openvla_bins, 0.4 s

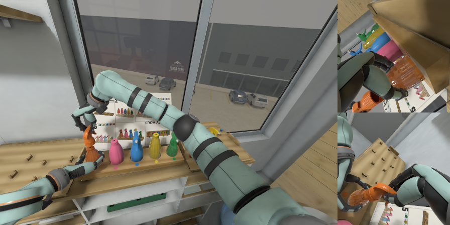R -302 64 421, -10 87 48, -99 -5 -12, 8, tips 13 27 104, 17 48 106, 3 48 105. L -311 176 462, -27 -29 92, -96 3 -27, 42, tips 12 -10 105, 17 -68 105, 3 -62 105. Base. Head -31 19. Camera 489, 11 -87 -49

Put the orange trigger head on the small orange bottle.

129 128 130 128 128 128 0 128 128 128 128 128 128 128 128 128 128 128 128 128 128 128 86 128 128 128 128 128 128 128 128 128 128 128 128 128 128
